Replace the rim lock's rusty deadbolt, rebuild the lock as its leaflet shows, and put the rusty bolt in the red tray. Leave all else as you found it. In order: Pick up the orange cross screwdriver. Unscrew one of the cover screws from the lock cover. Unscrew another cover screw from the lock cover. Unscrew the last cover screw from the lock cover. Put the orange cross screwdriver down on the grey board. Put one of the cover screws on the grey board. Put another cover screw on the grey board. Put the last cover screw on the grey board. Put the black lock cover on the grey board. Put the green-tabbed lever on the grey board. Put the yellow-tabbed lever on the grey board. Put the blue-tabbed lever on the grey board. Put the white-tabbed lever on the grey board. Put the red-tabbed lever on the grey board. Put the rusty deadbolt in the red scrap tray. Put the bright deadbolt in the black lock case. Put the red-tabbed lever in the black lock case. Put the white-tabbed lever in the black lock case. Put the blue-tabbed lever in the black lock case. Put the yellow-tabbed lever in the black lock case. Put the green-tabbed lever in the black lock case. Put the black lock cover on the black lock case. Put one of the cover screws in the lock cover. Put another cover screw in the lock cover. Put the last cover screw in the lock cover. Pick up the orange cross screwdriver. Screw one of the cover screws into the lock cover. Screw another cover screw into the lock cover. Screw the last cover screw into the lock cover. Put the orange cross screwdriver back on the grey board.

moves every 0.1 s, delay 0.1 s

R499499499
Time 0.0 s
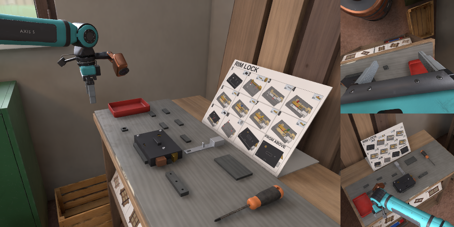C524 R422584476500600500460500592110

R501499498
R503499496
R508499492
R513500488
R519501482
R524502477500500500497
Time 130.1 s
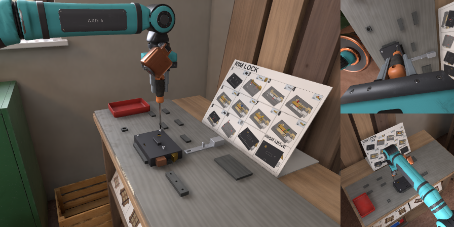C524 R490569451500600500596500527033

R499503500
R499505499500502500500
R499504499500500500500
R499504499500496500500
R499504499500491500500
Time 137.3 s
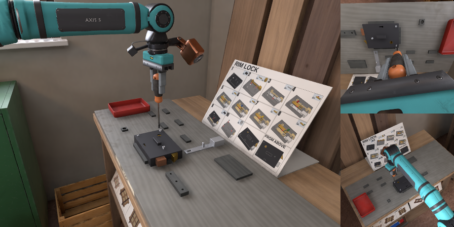C524 R489568450500600501447499585033

R499499503499564500500
R499499501500564500500
R500499501500564500500
R500498501500564500500
R501498501500563500500
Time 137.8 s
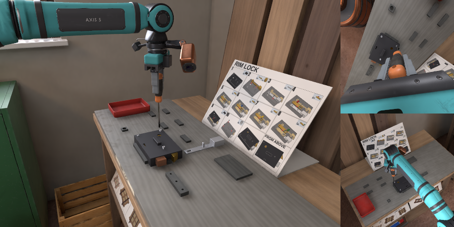C524 R489568451500600501541499591033

R500498501500558500500
R501499500500550500500
R502499500500538501500
R501500499500525501500
R501499499500513501500
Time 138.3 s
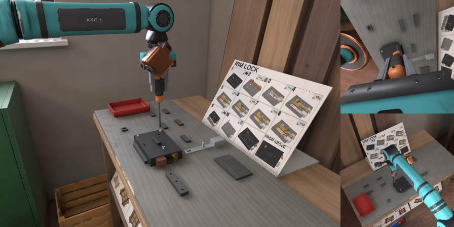C524 R489568452501600500595499531033

R499499499
R499498499500502500500
hold
hold
hold
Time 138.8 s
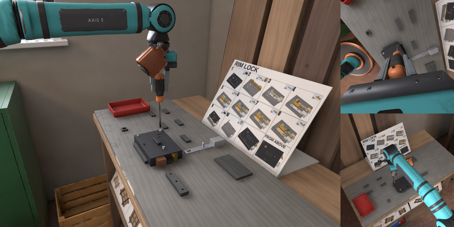C524 R490568452500600500598500519033

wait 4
R499500498
R499500496
R499501495
R499501495
hold
hold
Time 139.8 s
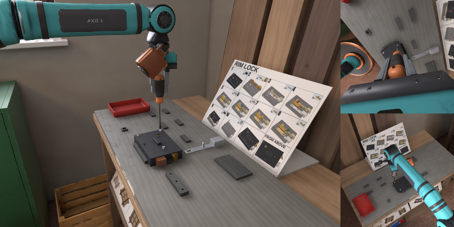C524 R490569450500600500598500519033

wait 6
R500500500
R500502500
R499503500
R499503499
R499501500500496500500
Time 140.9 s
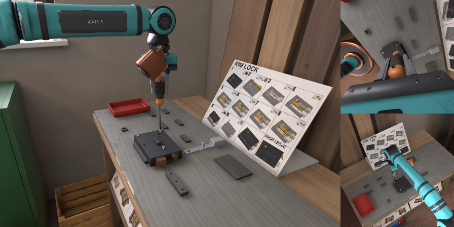C524 R490570450500600500598500519033

R498501500500491500500
R498501500500481500500
R498501500500472500500
R498501500500463500500
R499502500500457501500
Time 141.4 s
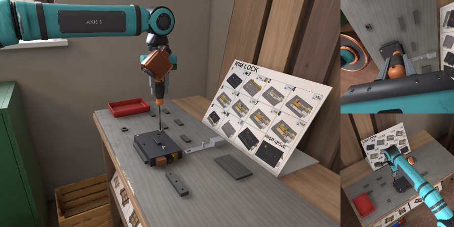C524 R490570450501600500593499537033

R497501500500453500500
R498501500500451501500
R497501500500451500500
R498501498501452501500
R498501498501452501500
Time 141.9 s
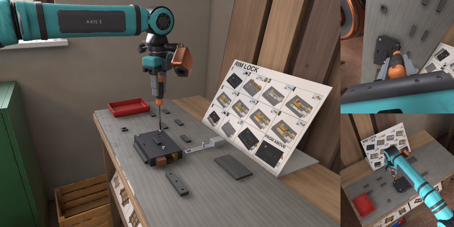C524 R489570450501600499547500588033

R498501498501452501500
R498501499500451501500
R498501499500451501500
R498501499500452501500
R498501499500452501500
